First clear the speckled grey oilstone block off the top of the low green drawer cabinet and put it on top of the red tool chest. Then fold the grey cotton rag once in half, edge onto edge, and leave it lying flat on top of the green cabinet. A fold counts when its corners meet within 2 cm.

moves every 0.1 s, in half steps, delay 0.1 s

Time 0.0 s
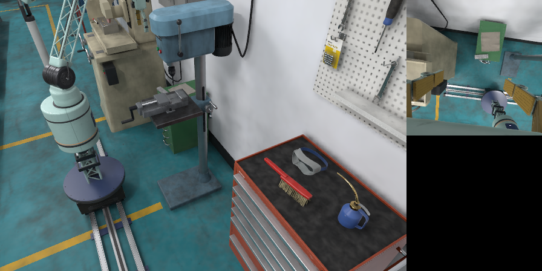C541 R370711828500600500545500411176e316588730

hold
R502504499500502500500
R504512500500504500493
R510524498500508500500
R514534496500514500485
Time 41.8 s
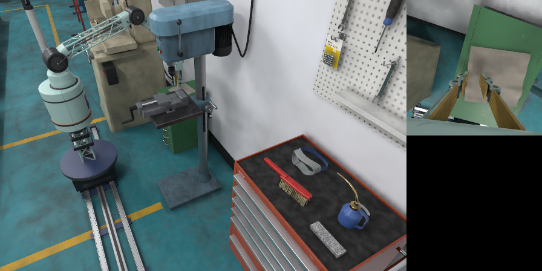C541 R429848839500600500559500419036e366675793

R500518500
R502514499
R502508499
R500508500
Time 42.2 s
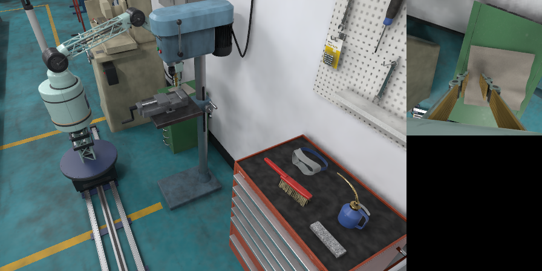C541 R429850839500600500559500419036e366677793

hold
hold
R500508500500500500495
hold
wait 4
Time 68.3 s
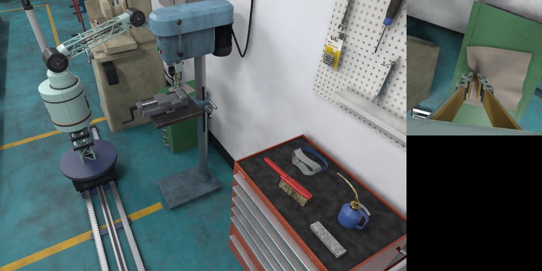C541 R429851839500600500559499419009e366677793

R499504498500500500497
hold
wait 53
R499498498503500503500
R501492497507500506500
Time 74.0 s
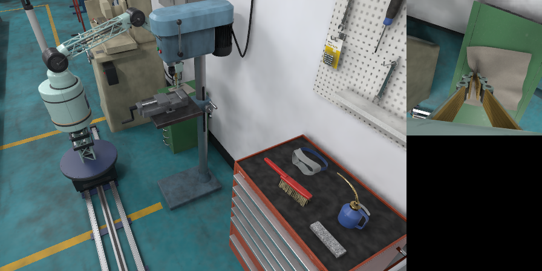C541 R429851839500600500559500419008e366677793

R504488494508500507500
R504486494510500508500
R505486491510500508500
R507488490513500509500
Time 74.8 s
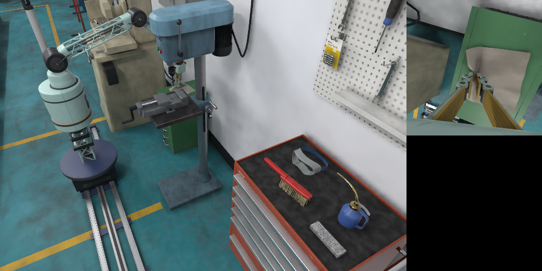C541 R431846836491599513558516420008e372674783

R512492483517500512500
R515492484517500512500
R516494482517500514500
R515492480519500513500
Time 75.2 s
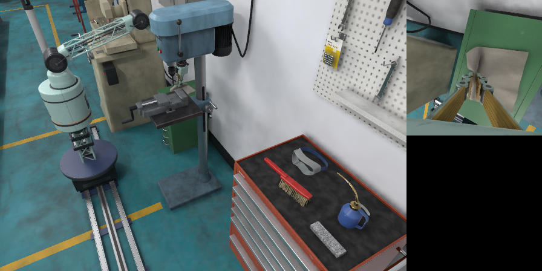C541 R434844832482595524556530423008e379677773

R515494480519500513500
R515496480519500513500
R516500477519502513500
R518498476519502513500
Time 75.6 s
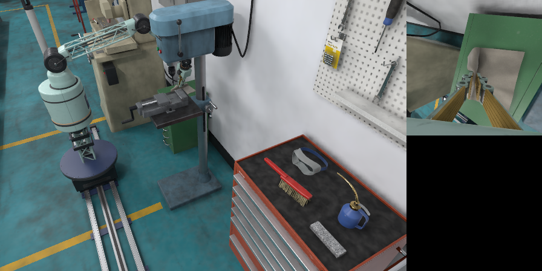C541 R437843828474590536553544428008e385683763

R518498476517500514500
R517502479517500514500
R515502480517500512500
R514502478517500512500
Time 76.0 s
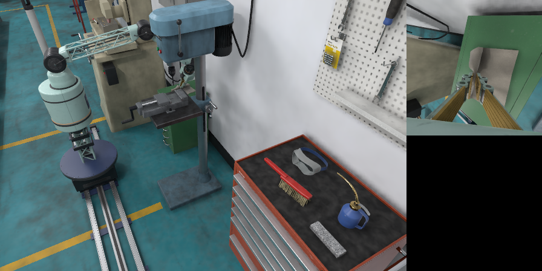C541 R441843823466582545548557433008e390692754

R516502477517500512500
R516504477516502510500
R515504480516502510500
R513504481515500509500
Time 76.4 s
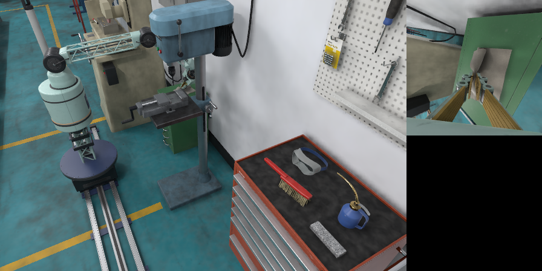C541 R444843819460574553544567440008e394702747

R512506483512500508500
R510504482510502507500
R509506487507502506500
R507504490507500506500
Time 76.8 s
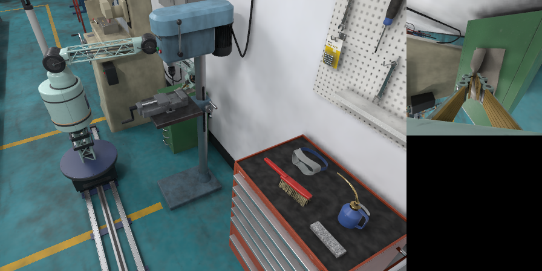C541 R446843816457569558541573444008e395709743

R505502496
hold
hold
hold
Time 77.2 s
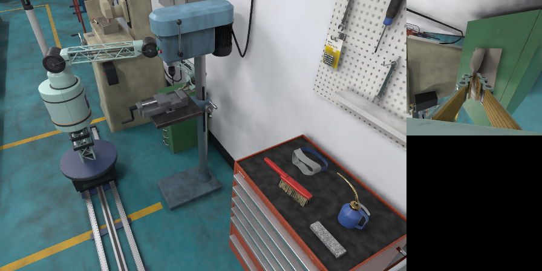C541 R447844814455566560539575447008e396714741

hold
hold
hold
hold
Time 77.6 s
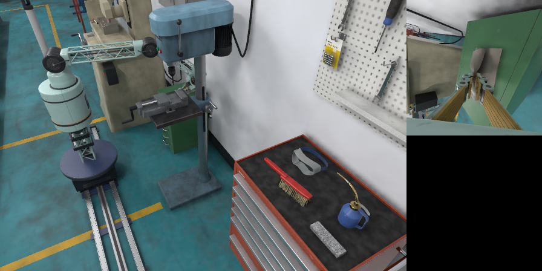C541 R447844814455566560539575447008e396714740

hold
R501502497503500501500
R503502497503500503500
R504504494506500504500
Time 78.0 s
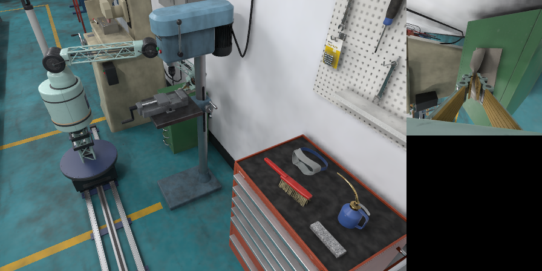C541 R448844814454565561538576447008e396716740

R506504493507500506500
R508508490510502507500
R511510491512502508500
R510512489512500508500
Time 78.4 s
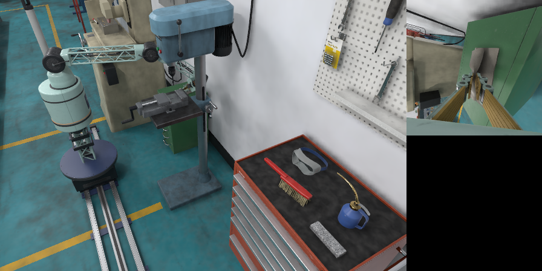C541 R449845812452560564535580452008e397725736

R509512487512500508500
R508510490512502508500
R507510490510502507500
R504508494507502506500
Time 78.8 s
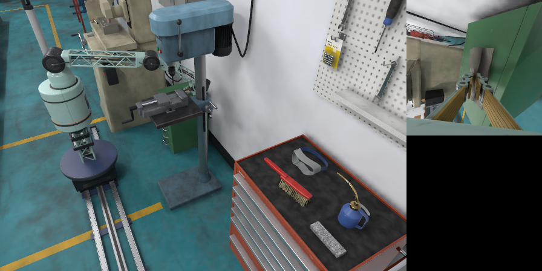C541 R451847810449554568531584457008e397736733

R503506497506502504500
R501504497
hold
hold
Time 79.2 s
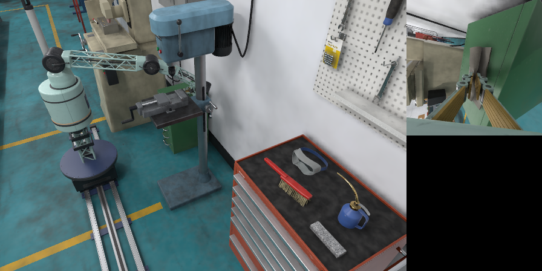C541 R451848809449551569530586459008e396743731

hold
hold
hold
hold
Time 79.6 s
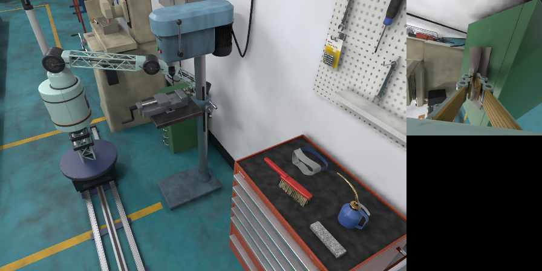C541 R451848809449550570529586459008e396743731

R498498501500500500504
R499496503500500500509
R497492503
R497492503500500500517
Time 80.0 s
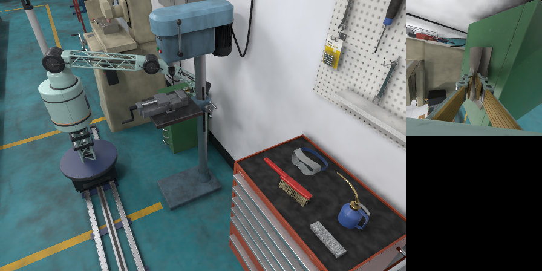C541 R451848810449550570529586459017e396741731

R495490504
R496490506500498500509
R496490506
R497492503500500500510
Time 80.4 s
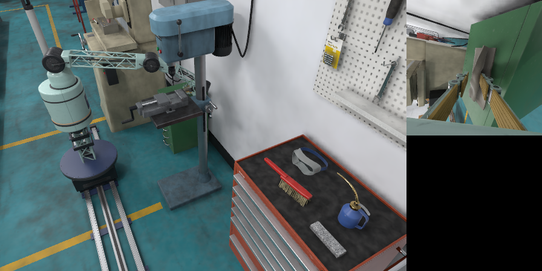C541 R450845811449550570530586459037e396738732

R496492502
R499492503
hold
hold
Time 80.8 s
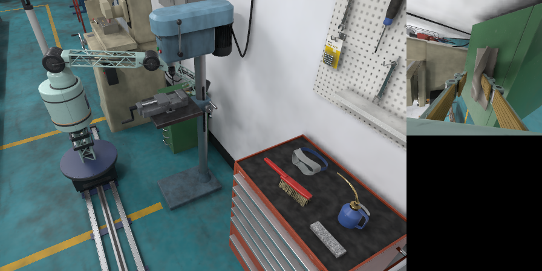C541 R450844811449550570530586459048e397736732

hold
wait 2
R501500497
R504498494
R507498490497500499500
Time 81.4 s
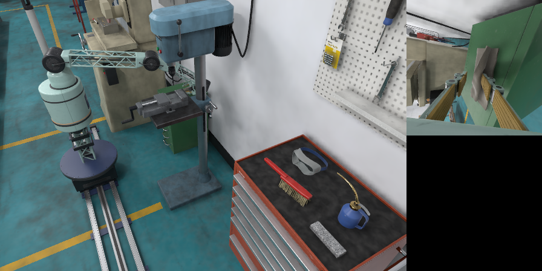C541 R450844811449550570529587459048e397736732

R510496489
R511494486497500497500
R512492483494500496500
R512486483490500493500
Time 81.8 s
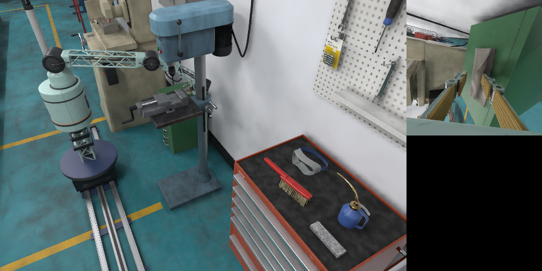C541 R452843808450553568531585457048e397734731

R512486483490500492500
R511482486486498489500
R509480487481498487500
R507474490477498484500
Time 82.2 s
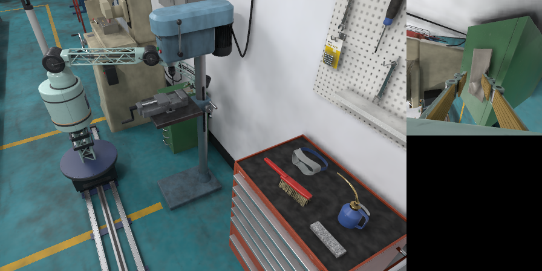C541 R455840805454562564536579450048e398721732

R503474492475500483500
R501476497472500482500
R496476502472498482500
R494480505471498480500
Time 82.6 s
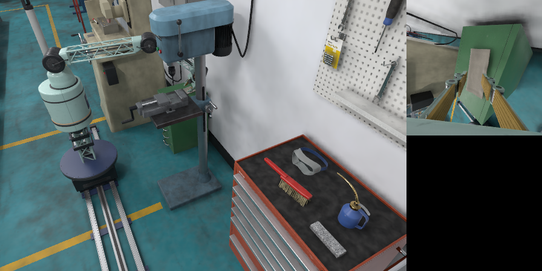C541 R455835804462576553544565438048e396698737

R491482504471498480500
R488480508471498480500
R484482509471498480500
R483484512472498482500
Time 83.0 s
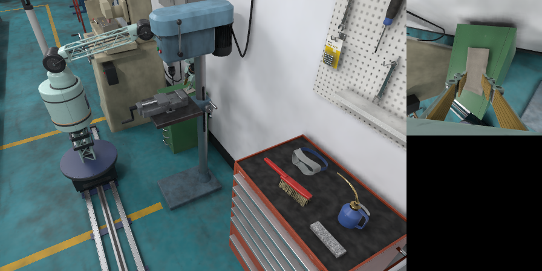C541 R453832804472587541551549430048e392683744

R484486514473498484500
R486490513476498487500
R485492511482498489500
R489496509487500491500
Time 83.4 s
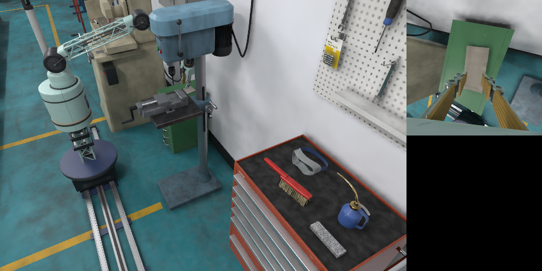C541 R450829807482595526556532424048e385669753

R493498508490500493500
R495498504
hold
hold
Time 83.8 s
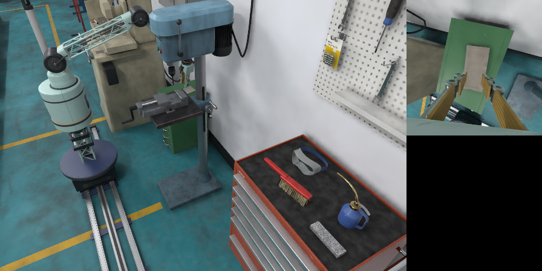C541 R448828808485597521557526422048e382665758

hold
R500496500498500501505
R497488499497500499516
R495480498497500497500
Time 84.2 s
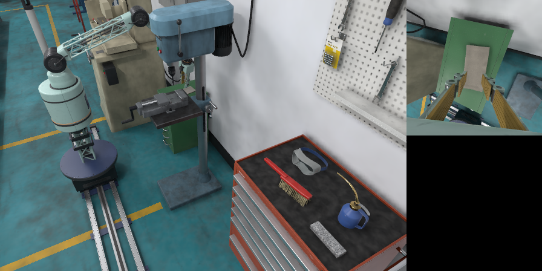C541 R448828808485597520557525422056e381665758

R492474497494500496518
R488466497494500496500
R484456499491500495525
R480452496490500493500
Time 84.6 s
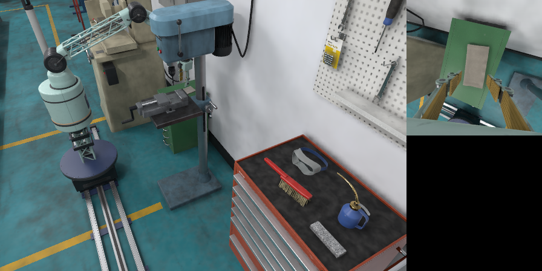C541 R446822807488598517558521421087e379658759

R479450497489500494528
R475452494489498494500
R473452495489498496528
R470456496489500496500
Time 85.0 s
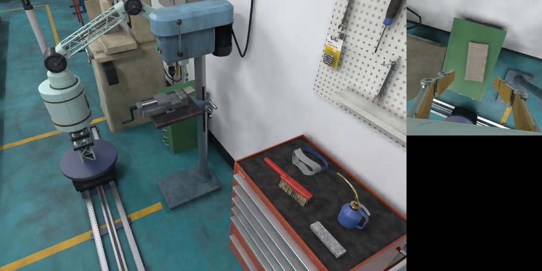C541 R442812806494599511559513420127e372646761

R468458497489500494525
R468462497489500494500
R469464494489500496517
R472474495490500498500
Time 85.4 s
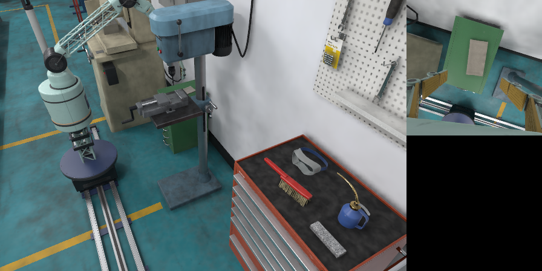C541 R434802805499600504559504419172e362632764

R477478497493500499504
R481486498495500498500
R486490498496500500500
R493496499
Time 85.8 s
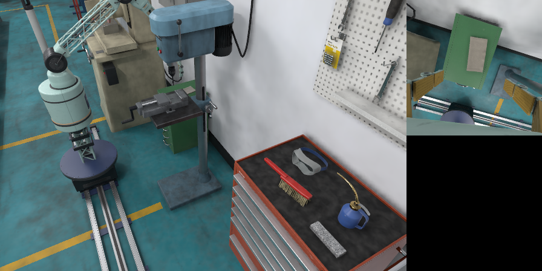C541 R430799804501600501559500419176e359628765

hold
hold
hold
hold
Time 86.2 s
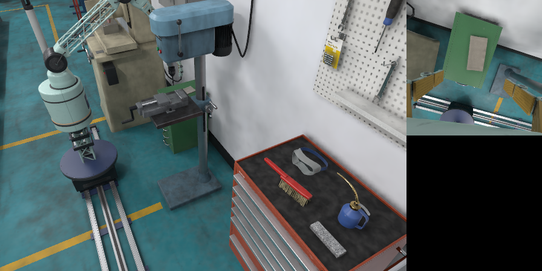C541 R430798804500600500559500419176e358628766

hold
hold
hold
hold
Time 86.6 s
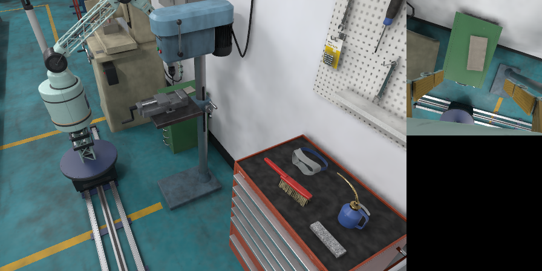C541 R430799804500600500559500419176e358628766

hold
hold
hold
hold
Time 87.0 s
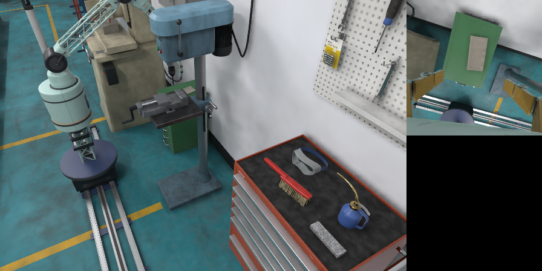C541 R430799804500600500559500419176e358628766

done
